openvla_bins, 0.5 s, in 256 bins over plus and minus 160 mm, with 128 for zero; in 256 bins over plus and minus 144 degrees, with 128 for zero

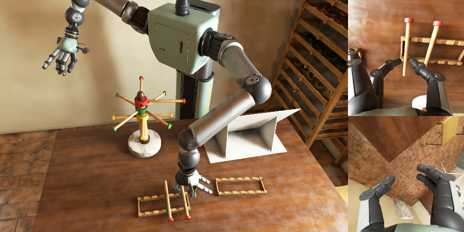R -488 -206 1136, -31 90 29, -22 23 -95, 48, tips 0 -34 145, 23 32 146, 0 31 147, -23 102 129. L 48 314 1061, -2 73 68, -99 9 -12, 19, tips 0 19 145, 23 -101 131, 0 -17 147, -23 -102 130. Base. Camera 1036, 2 -73 -68

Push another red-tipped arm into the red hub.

128 128 128 128 128 128 96 128 128 128 128 128 128 128 128 128 128 128 128 126 152 149 128 128 128 37 128 128 128 128 128 128 128 128 128 128 128 128 128 128 128
